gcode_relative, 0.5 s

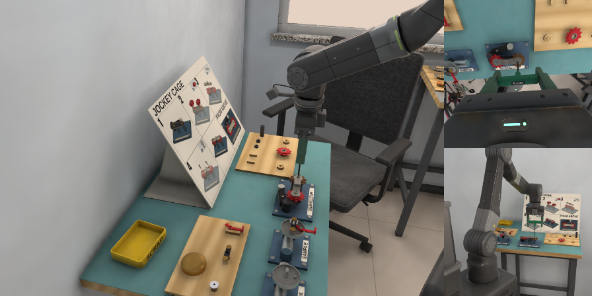R 531 30 139, -1 0 -100, 48 -88 0, 75. Base. Camera 152 750 635, 57 -63 -53, -74 -68 1

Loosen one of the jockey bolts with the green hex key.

G91 G1 X-0.5 Y-0.1 Z-6.5 A0.1 B0.1 C-0.6 S65.2
